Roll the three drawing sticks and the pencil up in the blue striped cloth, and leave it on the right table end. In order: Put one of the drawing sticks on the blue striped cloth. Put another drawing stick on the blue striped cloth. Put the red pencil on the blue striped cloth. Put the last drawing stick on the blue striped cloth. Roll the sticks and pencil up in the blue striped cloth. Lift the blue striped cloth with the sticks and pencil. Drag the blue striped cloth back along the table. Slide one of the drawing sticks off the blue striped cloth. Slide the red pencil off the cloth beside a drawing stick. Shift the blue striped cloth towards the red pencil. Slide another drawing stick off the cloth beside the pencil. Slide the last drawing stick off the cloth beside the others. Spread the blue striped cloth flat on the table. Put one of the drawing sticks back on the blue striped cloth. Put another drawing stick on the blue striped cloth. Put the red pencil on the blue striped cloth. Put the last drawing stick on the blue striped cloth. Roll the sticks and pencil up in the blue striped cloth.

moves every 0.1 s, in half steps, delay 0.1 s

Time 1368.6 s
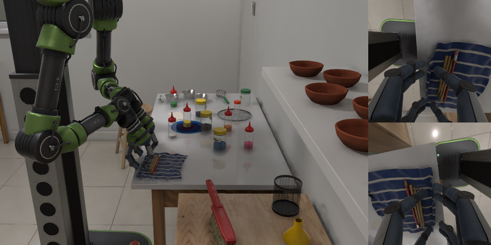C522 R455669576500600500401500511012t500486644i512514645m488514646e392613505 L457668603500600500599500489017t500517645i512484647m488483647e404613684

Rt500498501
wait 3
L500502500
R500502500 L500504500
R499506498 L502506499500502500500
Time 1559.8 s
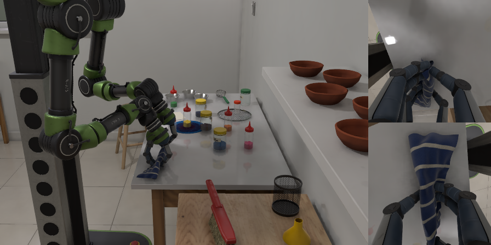C522 R471672586497600500403497523018t500483645i512517646m488518646e401620524 L478662610500600500597500477000t500507643i512492646m488492645e395615669

R499494498
R499494498
R500494500
R500494500500500497500
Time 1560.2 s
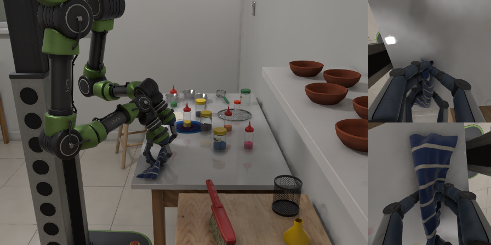C522 R471671586496600499403497523018t500483645i512517646m488518646e401620524 L478662610500600500597500477000t500507643i512492646m488492645e395615669

R500494500
R498494501
R500492500
R500490500
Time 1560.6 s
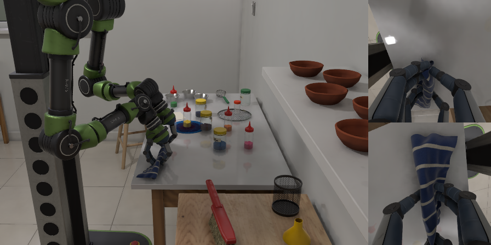C522 R471670586498600500403498523018t500483645i512517646m488518646e401620524 L478662610500600500597500477000t500507643i512492646m488492645e395615669

R500490500499500498500
R499490498
R499490498500500497500
R499492498
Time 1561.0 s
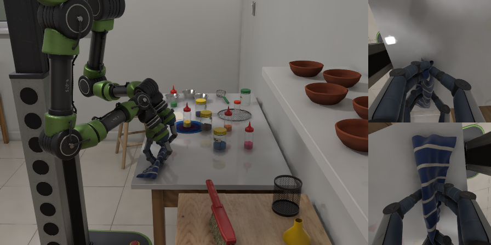C522 R471669586498600499403498523018t500483645i512517646m488518646e401620524 L478662610500600500597500477000t500507643i512492646m488492645e395615669

R497494500
hold
R500496500
hold
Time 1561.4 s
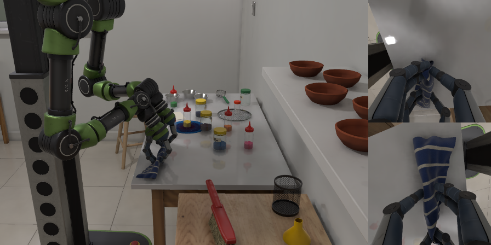C522 R471668586499600500403499523018t500483645i512517646m488518646e401620523 L478662610500600500597500477000t500507643i512492646m488492645e395615669

hold
R499498498
hold
hold
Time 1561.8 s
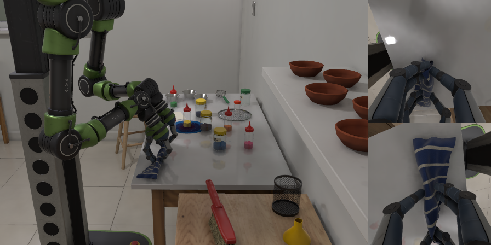C522 R471667586499600500403499523018t500483645i512517646m488518646e401620523 L478662610500600500597500477000t500507643i512492646m488492645e395615669

hold
hold
hold
hold
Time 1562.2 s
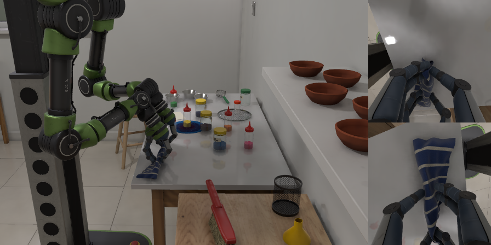C522 R471667585499600500403499523018t500483645i512517646m488518646e401620523 L478662610500600500597500477000t500507643i512492646m488492645e395615669

hold
hold
hold
hold
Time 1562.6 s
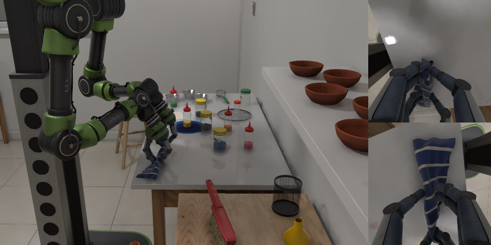C522 R471667585499600500403499523018t500483645i512517646m488518646e401620523 L478662610500600500597500477000t500507643i512492646m488492645e395615669

hold
hold
Rt500501499m500499500
Rt500504498i500497499m500497499
Rt500505498i500496499m500496499
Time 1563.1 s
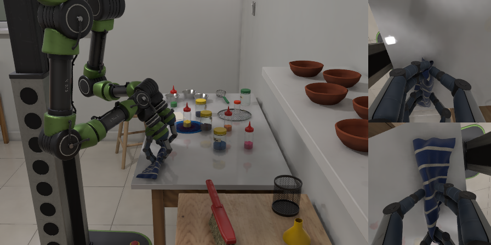C522 R471667585499600500403499523017t500483645i512517646m488518646e401620523 L478662610500600500597500477000t500507643i512492646m488492645e395615669

L499498498
hold
Rt500500501i500500501 L497496497
R498498501t500496501i500503501m500502501 L497496500
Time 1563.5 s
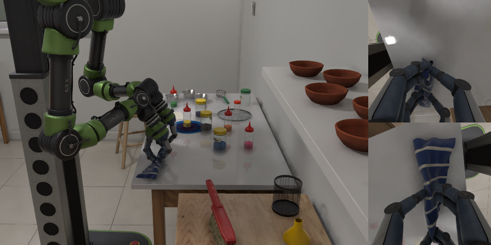C522 R471667585499600500403499523010t500487643i512513645m488514645e401620523 L478662610500600500597500477000t500507643i512492646m488492645e395615669

Rt500493502i500505501m500504501 L497496500
Ri500505501 L497496500
Rt500494501i500506501m500505501 L499496498
R498500501i500504501 L499494498500500497500
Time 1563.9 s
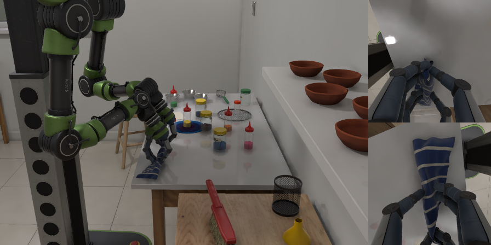C522 R471667586499600500403499523020t500481645i512518646m488518646e401620523 L477661610500600500597500477000t500507643i512492646m488492645e395615669

Rt500495500i500505500m500505500 L499494498
Rt500498500i500502500m500503500 L497494500
R498498501t500496500i500504500m500505500 L497494500500500500500
Rm500503500 L497494500
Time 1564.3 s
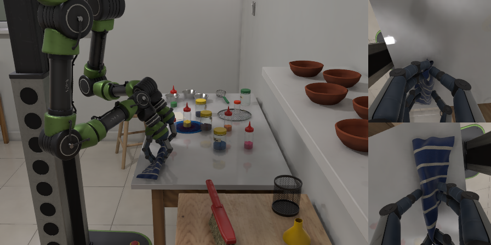C522 R471667586499600500403499523028t500477645i512522647m488522647e401620523 L477660609501600500597499477000t500507643i512492646m488492645e395615670

Rt500495500i500505500m500505500 L499494498
R498500501t500498500i500502500m500502500 L499494498
Rt500495500i500505500m500504500 L499494498
Rt500498500i500502500m500502500 L499494498
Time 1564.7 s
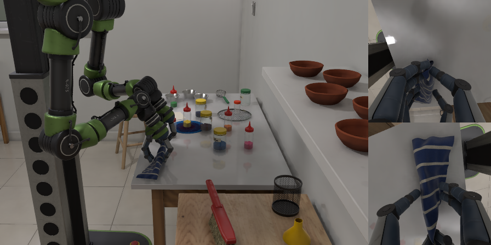C522 R471667586499600500403499523037t500473645i512526647m488526647e401620524 L477659609501600500597499477000t500507643i512492646m488492645e395615670

R498500501t500495500i500505500m500505500 L499494498
Rt500498500i500502500m500502500 L499494498
R497502503t500496500i500505500m500504500
R497504503t500498500i500502500 L499496498
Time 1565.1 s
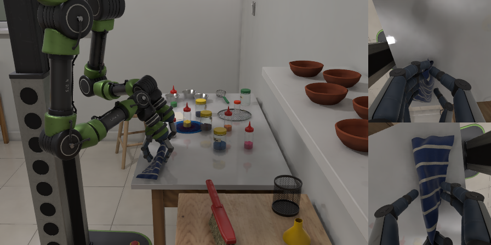C522 R471667586499600500403499523045t500469645i512530647m488530647e401620524 L477658609501600500597499477000t500507643i512492646m488492645e396615670

R498508504t500497500i500503500m500503500 L499496498
R501512504 L499496498
R502516506 L499496498
R502516506m500501500 L499496498
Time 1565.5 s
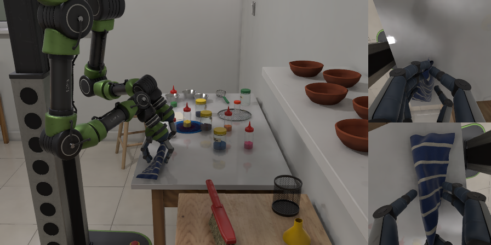C522 R471669587499600500403499523050t500466645i512533647m488533647e401620524 L477658609501600500597499477000t500507643i512492646m488492645e396615670

R501516504 L499496498
R500514500 L499496498
R499512498
R499510498 L499498498
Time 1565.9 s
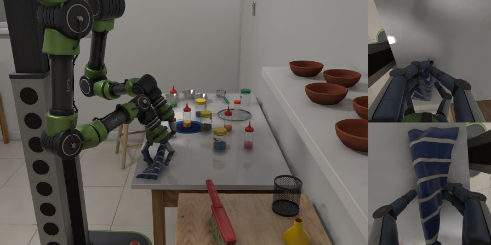C522 R472672588499600500403499523051t500466645i512533647m488533647e402620524 L477657609501600500597499477000t500507643i512492646m488492645e396616670

R498508501 L499498498
hold
R498502501
hold
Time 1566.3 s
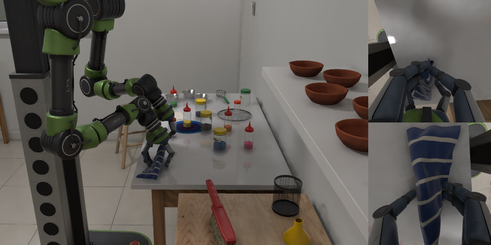C522 R471673588499600500403499523051t500466645i512533647m488533647e402620524 L477657608501600500597499477000t500507643i512492646m488492645e396616670

hold
Rt500501500i500499500m500499500
Rt500503500i500497500m500498500
Rt500501500i500499500m500499500
Rt500503500i500497500m500497500
Rt500501500i500499500m500499500
Rt500503499i500497499m500498499
Rt500501500i500499500m500499500
Rt500503500i500498500m500498500
Rt500500501i500500501m500500501
Rt500502500i500498500m500498500
hold
Rt500503499i500498499
Rt500502500i500498500m500498500
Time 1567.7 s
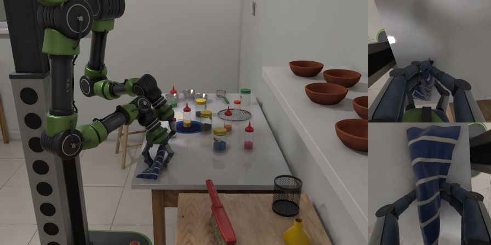C522 R471673588499600500403499523039t500472645i512528646m488529646e402620524 L477657608501600500597499477000t500507643i512492646m488492645e396616670

hold
Rt500502500i500498500m500498500
Rt500501500i500499500m500499500
Rt500503500i500498500m500498500
Rt500501500i500499500m500499500
Rt500502500i500498500m500498500
Rt500500501i500499500m500499500
Rt500502500i500498500m500498500
Rt500501500i500499500m500499500
Rt500503499i500498500m500498500
Ri500498500m500498500
Rt500501500i500499500m500499500
Rt500501500i500499500m500499500
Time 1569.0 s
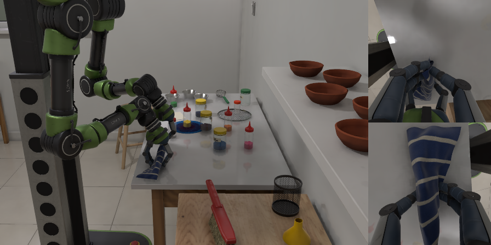C522 R471673588499600500403499523029t500478645i512523646m488523646e402620524 L477657608501600500597499477000t500507643i512492646m488492645e396616670

Rt500502500i500498500m500499500
Rt500500501i500499500
Rt500502500i500498500m500498500
Rt500499500i500501500m500500501
Rt500503499i500498500m500498500
hold
Rt500501500i500499500
Rt500501500i500499500m500498500
Rt500500501i500499500
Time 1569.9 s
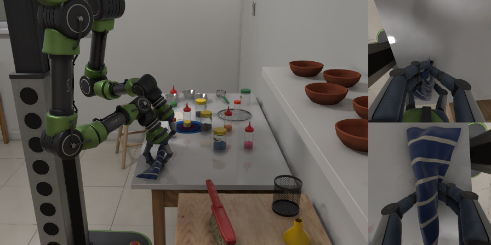C522 R471673588499600500403499523023t500481645i512520646m488520646e402620524 L477657608501600500597499477000t500507643i512492646m488492645e396616670

Rt500501500m500499500
Rt500502500i500498500m500498500
Rt500499500i500500501m500499500
Rt500502500i500499500m500498500
Ri500498500
